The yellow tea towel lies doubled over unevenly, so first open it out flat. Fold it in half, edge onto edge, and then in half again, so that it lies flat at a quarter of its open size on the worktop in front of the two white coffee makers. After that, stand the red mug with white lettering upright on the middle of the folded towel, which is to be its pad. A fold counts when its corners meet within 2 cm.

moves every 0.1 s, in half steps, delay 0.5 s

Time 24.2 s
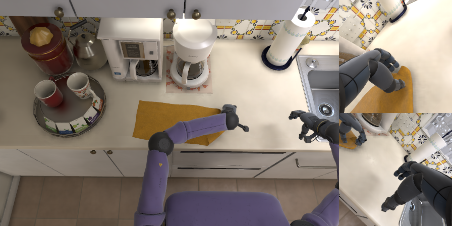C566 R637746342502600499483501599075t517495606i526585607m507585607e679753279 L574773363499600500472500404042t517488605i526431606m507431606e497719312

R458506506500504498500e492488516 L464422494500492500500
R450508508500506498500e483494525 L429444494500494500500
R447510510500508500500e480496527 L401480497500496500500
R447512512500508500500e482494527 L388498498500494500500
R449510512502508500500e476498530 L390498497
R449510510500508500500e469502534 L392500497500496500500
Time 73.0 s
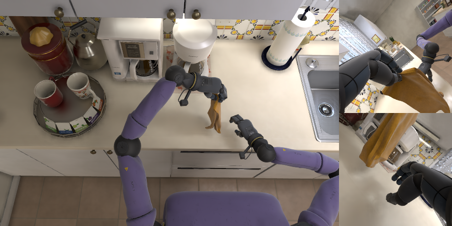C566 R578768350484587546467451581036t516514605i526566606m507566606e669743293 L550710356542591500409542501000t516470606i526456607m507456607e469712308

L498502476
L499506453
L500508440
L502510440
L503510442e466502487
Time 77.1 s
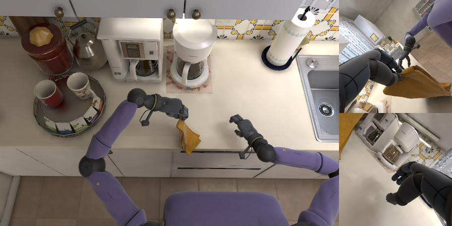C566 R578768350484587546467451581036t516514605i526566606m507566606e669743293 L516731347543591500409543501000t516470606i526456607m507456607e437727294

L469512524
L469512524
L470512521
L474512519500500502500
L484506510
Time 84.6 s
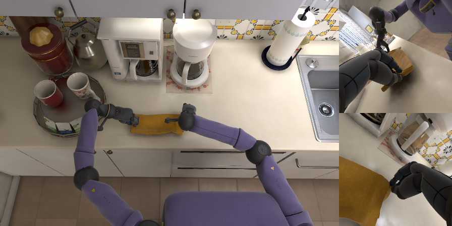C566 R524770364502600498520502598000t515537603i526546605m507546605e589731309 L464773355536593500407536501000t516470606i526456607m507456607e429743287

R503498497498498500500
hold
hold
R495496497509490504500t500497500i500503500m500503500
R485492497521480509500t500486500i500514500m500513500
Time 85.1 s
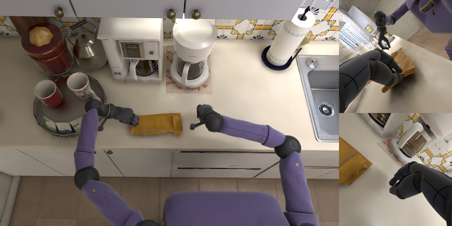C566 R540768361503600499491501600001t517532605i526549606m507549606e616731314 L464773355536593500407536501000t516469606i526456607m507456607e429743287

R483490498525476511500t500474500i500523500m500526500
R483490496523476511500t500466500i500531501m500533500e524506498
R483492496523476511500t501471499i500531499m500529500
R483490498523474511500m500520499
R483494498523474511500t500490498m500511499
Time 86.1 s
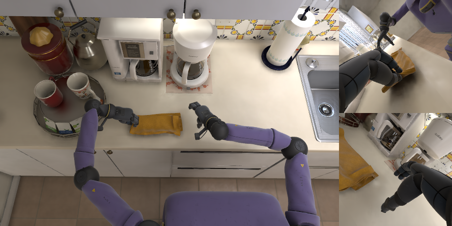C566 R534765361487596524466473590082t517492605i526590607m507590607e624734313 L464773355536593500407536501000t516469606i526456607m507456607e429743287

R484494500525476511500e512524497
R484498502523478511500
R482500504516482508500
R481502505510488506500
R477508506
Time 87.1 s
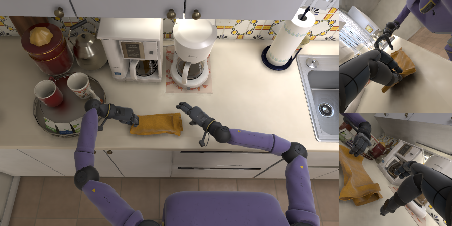C566 R522764362458578546445438555083t517489604i526592606m507592606e629746312 L464773355536593500407536501000t516469606i526456607m507456607e429743287

hold
hold
R491498498
R483500498
R479500499
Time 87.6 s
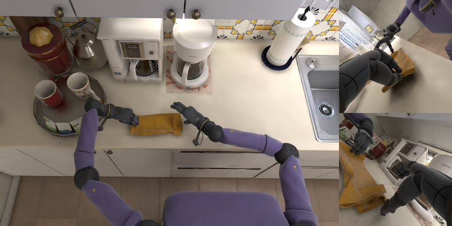C566 R517768365458578546445437555083t517489604i526592606m507592606e623750313 L464773355536593500407536501000t516469606i526456607m507456607e429743287

R482500500
R487498505
R492498510
R498496517e488488501
R500496518
R500494516
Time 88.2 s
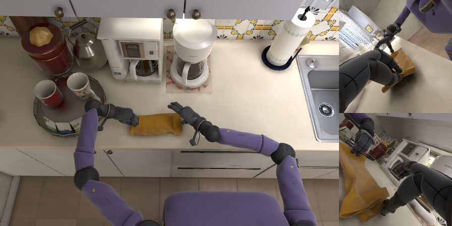C566 R513769365458578546445437555083t517489604i526592606m507592606e620750313 L464773355536593500407536501000t516469606i526456607m507456607e429743287

R499498515
R500496516
R500496516
R500498516
R500498516
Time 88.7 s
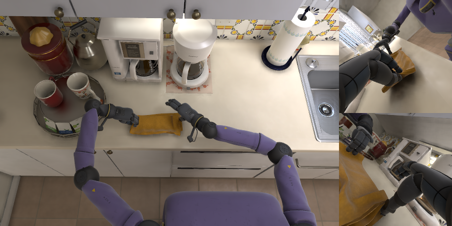C566 R511769369458578546445437555083t517489604i526592606m507592606e616748313 L464773355536593500407536501000t516469606i526456607m507456607e429743287

R500498516
R502496518
R513494513
R523488509
R530484505
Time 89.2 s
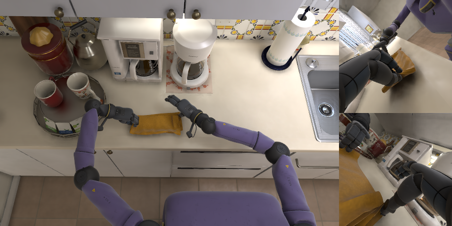C566 R510769374458578546445437555083t517489604i526592606m507592606e613747313 L464773355536593500407536501000t516469606i526456607m507456607e429743287

R532484505
R521488501
R508494498
hold
hold
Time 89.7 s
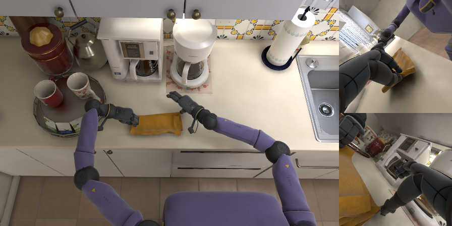C566 R513768379458578546445437555083t517489604i526592606m507592606e613746313 L464773355536593500407536501000t516469606i526456607m507456607e429743287

R502496473
R500496449e518508500
R498496439
R495498437
R497496437
R498496441
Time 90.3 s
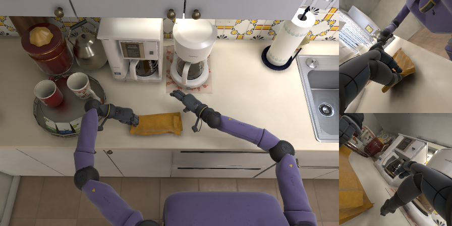C566 R516766379458578546445437555083t517489604i526592606m507592606e616744314 L464773355536593500407536501000t516469606i526456607m507456607e429743287

R493498454
R491504471
R490510486
R492512494
R495514497e494504499
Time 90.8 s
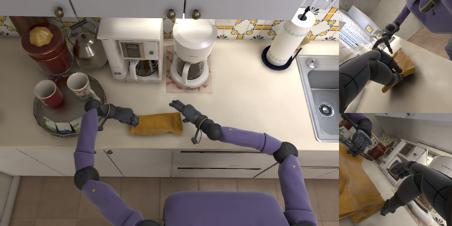C566 R515766364458578547445437555083t517489604i526592606m507592606e622748313 L464773355536593500407536501000t516469606i526456607m507456607e429743287

R500512498e496504499
hold
hold
R502504500
hold
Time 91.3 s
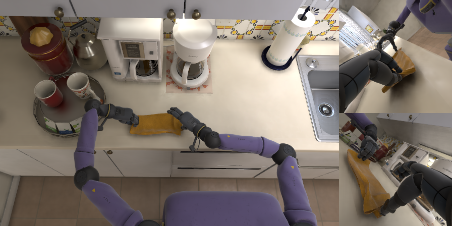C566 R513768358458578547445437555083t517489604i526592606m507592606e621751313 L464773355536593500407536501000t516469606i526456607m507456607e429743287

hold
R503504495t501499500
R502504489
R503504485
R502502481t502496499
R502502481
R502502481t502495498
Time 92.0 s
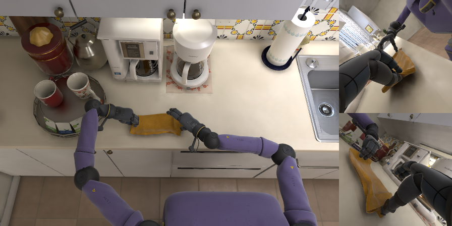C566 R512769357458578546445437555083t516490604i526592606m507592606e620751312 L464773355536593500407536501000t516469606i526456607m507456607e429743287

R502502483t502495498
R500502484t502494498
hold
R501502494t502494498
hold
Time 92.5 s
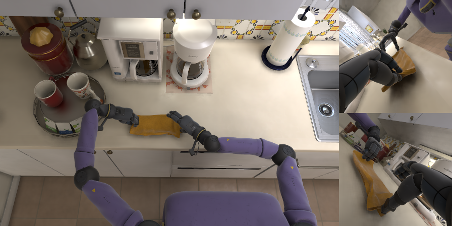C566 R512769354458578546445437555083t516492605i526592606m507592606e621752312 L464773355536593500407536501000t516469606i526456607m507456607e429743287

hold
hold
R505488497t500496498
R507474494
R505466486t499499499
R500470475t499503501e501480504
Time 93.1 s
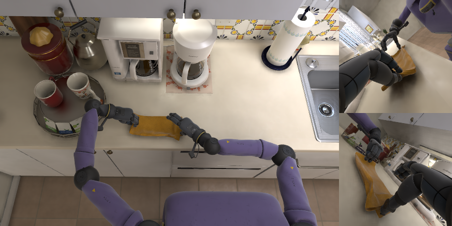C566 R512769352458578546445437555083t518489604i526592606m507592606e621753312 L464773355536593500407536501000t516469606i526456607m507456607e429743287

R497482462t499504502e497488503
R490492451
R486500450
R484504457
R483512473
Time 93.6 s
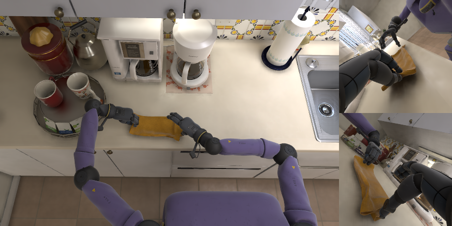C566 R513765350458578546445437555083t518485602i526592606m507592606e622751312 L464773355536593500407536501000t516469606i526456607m507456607e429743287

R485518489
R490518502
R494512508
R499506513
R503500514
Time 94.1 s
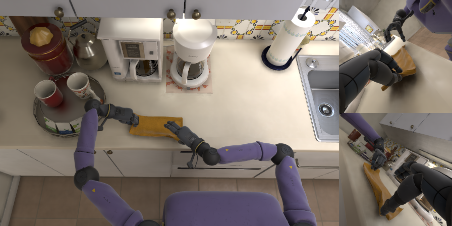C566 R509764339457578547445437555083t517489604i526592606m507592606e619751313 L464773355536593500407536501000t516469606i526456607m507456607e429743287

R504500516
R504500518e502492501
R504498516
R504496518
R504498516
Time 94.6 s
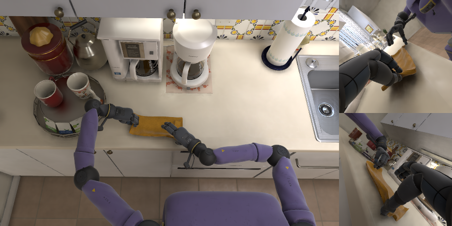C566 R507768341458578546445437555083t517489604i526592606m507592606e616754312 L464773355536593500407536501000t516469606i526456607m507456607e429743287

R504500516
hold
R502498501
hold
hold
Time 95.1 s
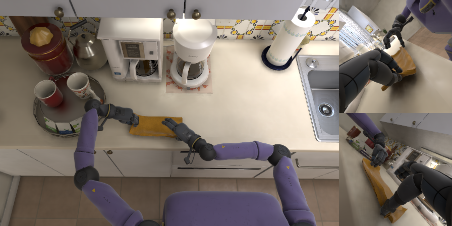C566 R507769346457578546445437555083t517489604i526592606m507592606e617753312 L464773355536593500407536501000t516469606i526456607m507456607e429743287

R508480490
R517466486
R543464492498504499500
R570474502495510497500e553472500
R589482510493514496500e567472497
R595488512492516494500e572478491 L506492499
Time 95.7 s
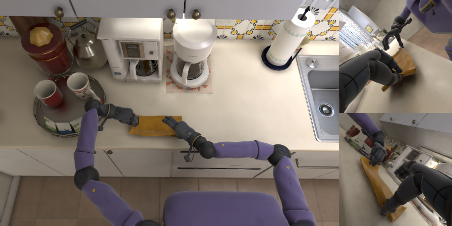C566 R507769347458578546445437555083t517489604i526592606m507592606e617753312 L464773355536593500407536501000t516469606i526456607m507456607e429743287

R599494511492516494500e572484485 L518470498
R599496510492516494500e574484481 L534446496
R595500510490516494500e565486480 L542436496
R587506512490518492500e555488481 L545438498e509474512
R583510511488520491500e549490480 L543438500
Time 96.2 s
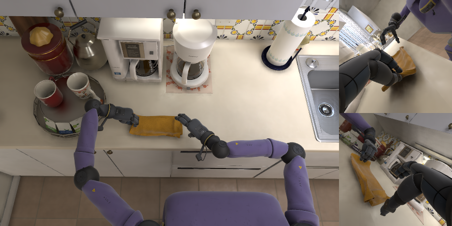C566 R523762348463581546448441562083t517489604i526592606m507592606e628747312 L464773355536593500407536501000t516469606i526456607m507456607e429743287

R578512506488518493500e542492480 L543434500
R550508503493512496500 L545434498
L545436498
L543444498
L545450498
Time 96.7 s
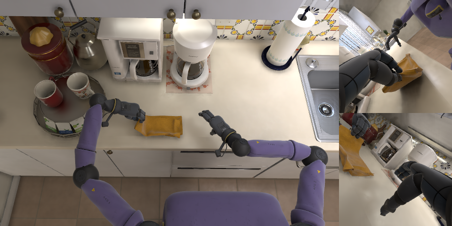C566 R548763352476586544455450574083t517489604i526592606m507592606e646743308 L473759356535593500407535501000t516469606i526456607m507456607e429739288

L547454499
L549454501
L551454500e528476522
L549452499e527472518
R501498498 L545456500
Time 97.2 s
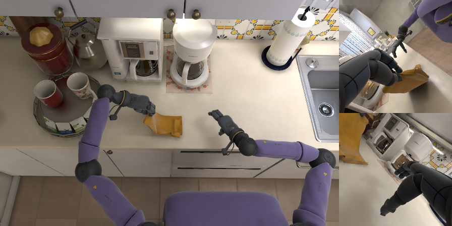C566 R557765353481589542459454579083t517489604i526592606m507592606e652742305 L485743356535594500407535501000t516469606i526456607m507456607e433732291

L539462501
L533464502
L531464503
L528466506
L523472509
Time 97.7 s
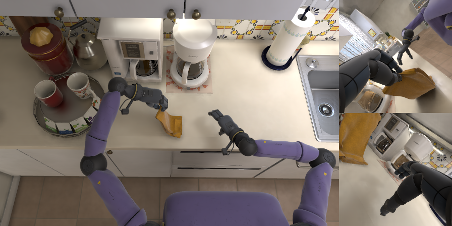C566 R557765353481589542459454579083t517489604i526592606m507592606e652742305 L498731357535594500406535501000t516469606i526456607m507456607e438726296

L512482518
L504490526
L498496527
L497496523
L499496513
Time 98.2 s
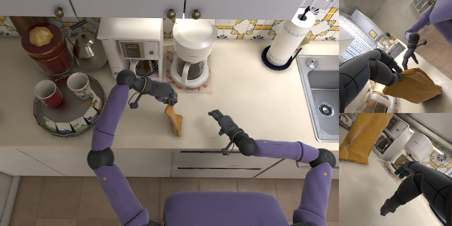C566 R557765353481589542459454579083t517489604i526592606m507592606e652742305 L506723359536593500407536501000t516469606i526456607m507456607e445721300

hold
hold
hold
hold
hold
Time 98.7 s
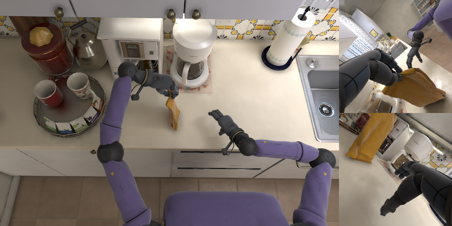C566 R557765353481589542459454579083t517489604i526592606m507592606e652742305 L506721366536593500407536501000t516469606i526456607m507456607e454718304

L499498488
L497498480
L496500476
L496500476e479502489
L496500484
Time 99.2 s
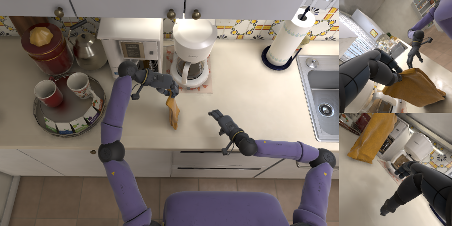C566 R557765353481589542459454579083t517489604i526592606m507592606e652742305 L506721366536593500407536501000t516469606i526456607m507456607e455718305

hold
hold
L503496495
hold
hold
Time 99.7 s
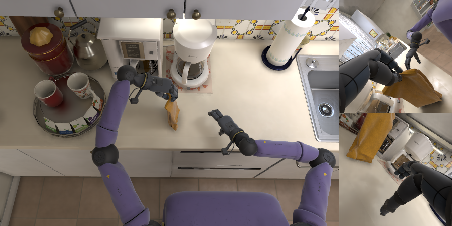C566 R557765353481589542459454579083t517489604i526592606m507592606e652742305 L506722361535593500407535501000t516469606i526456607m507456607e449719302

hold
hold
hold
hold
hold
